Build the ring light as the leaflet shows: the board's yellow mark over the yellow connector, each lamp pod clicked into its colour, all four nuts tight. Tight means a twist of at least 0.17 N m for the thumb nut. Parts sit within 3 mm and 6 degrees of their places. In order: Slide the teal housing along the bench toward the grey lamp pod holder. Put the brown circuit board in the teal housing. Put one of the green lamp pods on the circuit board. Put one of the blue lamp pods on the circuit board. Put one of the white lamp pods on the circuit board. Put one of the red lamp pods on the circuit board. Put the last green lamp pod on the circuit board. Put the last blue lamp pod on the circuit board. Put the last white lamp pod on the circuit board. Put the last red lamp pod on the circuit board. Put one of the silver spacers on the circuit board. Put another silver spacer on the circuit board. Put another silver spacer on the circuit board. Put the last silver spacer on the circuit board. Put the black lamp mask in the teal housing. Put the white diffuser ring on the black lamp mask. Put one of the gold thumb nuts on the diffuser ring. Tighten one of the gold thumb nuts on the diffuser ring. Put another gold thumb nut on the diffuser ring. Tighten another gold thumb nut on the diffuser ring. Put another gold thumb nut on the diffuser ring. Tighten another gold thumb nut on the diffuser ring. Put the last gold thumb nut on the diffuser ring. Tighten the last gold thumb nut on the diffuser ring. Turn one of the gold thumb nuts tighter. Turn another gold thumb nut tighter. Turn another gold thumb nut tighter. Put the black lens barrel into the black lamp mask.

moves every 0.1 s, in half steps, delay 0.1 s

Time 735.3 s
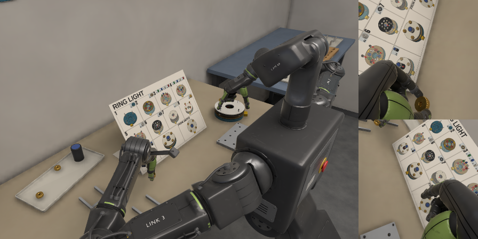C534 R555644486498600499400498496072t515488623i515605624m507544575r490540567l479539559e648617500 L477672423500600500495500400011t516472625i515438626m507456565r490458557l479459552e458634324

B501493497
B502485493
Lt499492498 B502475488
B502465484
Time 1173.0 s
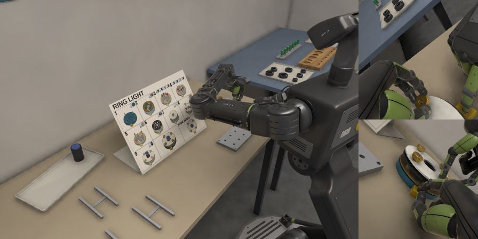C534 R593694543470595513412468536000t533578594i529610621m505540564r490538559l478538555e704648547 L574678559501600500436501423013t520467623i525439625m504441624r490458556l478458551e522636475

hold
Lt493472488i496516494m502513494
Ri500488504 Lt496489496i498506498m501505498
Lt500501500i500499500m500499500
Lt499503500i501498500m499497500
L499498497500500500500t499504500i501496500m499496500
Lt496510500i500490500m500489500r500501504l500501503
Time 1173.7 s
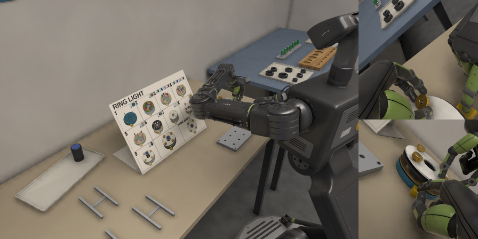C534 R593694543470595512412468536000t533578594i529610621m505540564r490538559l478538555e704648547 L574678559501600500436500424018t520470624i525436625m504438625r490458556l478458551e522636475

Lt496510500i499491500m502488500
Lt496506500i499495500m503492500r501503504l501503504
Lt498502500m502498500r500501505l501501504
Lt499500501i499501500l500501504
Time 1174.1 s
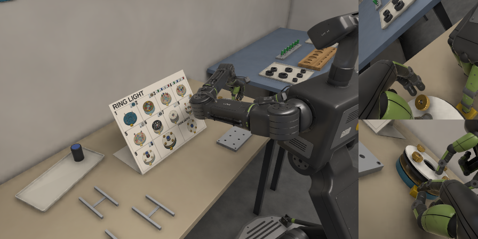C534 R594694543470595512412468536000t533578594i529610621m505540564r490538559l478538555e704648547 L574678559501600500436500423038t516479624i524427625m506426625r490460561l479461555e522636475

Lr500499503
Lr500500502l500500502
Lr500500502
Ri499487504
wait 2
Ri500487504 L498492499
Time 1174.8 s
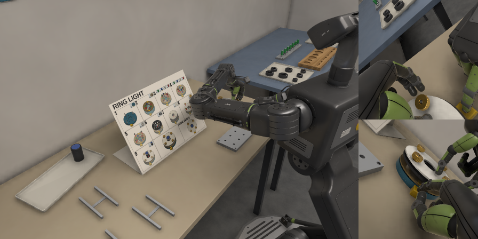C534 R593694543470595512412468536000t533578594i528610621m505540564r490538559l478538555e704648547 L574678559501600500436500423037t515479625i523428625m506427625r490460566l479461559e522636475

R502514497 L498482499
L499472497
R503512495 L500468493
L498474492500494500500
